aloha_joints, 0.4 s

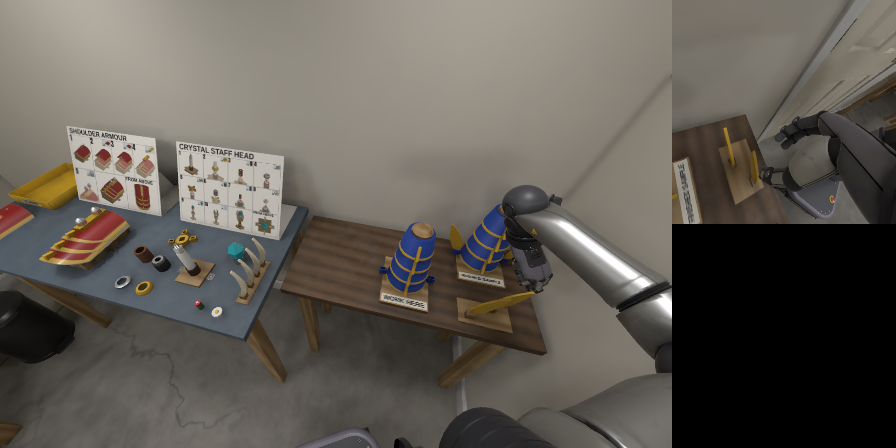R joints 122 94 59 97 73 114 6, 325 -520 257, 25 -30 -92, -97 -3 -25, 34, tips 13 15 105, 20 62 105, 5 63 105, -8 34 55. Torso joints 835. Base. Head -15 46. Camera 128 -24 750, 67 -18 -72, -26 -97 0
[2.123, 1.638, 1.027, 1.688, 1.277, 1.994, 0.105, 0.43, 0.013, 0.015, 0.105, 0.020, 0.062, 0.105, 0.005, 0.063, 0.105, -0.008, 0.034, 0.055, 0.835, 0.000, 0.000, 0.000, -0.262, 0.802]

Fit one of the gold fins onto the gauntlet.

[2.057, 1.503, 0.946, 1.371, 1.615, 1.920, 0.104, 0.43, 0.013, 0.015, 0.104, 0.021, 0.063, 0.105, 0.005, 0.063, 0.105, -0.008, 0.034, 0.055, 0.831, 0.000, 0.000, 0.000, -0.262, 0.803]
